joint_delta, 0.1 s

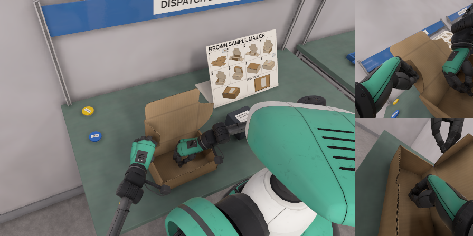R joints 63 52 -92 117 49 -31 17, 387 -23 896, 8 13 -99, 49 86 16, 0, tips 14 47 122, 22 50 125, 5 49 124, -13 51 122, -28 53 109. L joints 4 60 -30 128 21 -6 29, 434 81 1032, 53 -52 -67, -48 47 -74, 0, tips 13 -48 122, 22 -50 125, 4 -50 125, -13 -51 122, -28 -53 110. Torso joints 340. Base. Camera -67 371 1834, 53 -41 -74, -55 -83 7

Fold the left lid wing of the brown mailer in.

R491493493488493500499500t504523487i497484492m500493497r500500500l500500500 L479434526506470444488500t505477488i498516492m501508496r500500500l500500500 B500500500
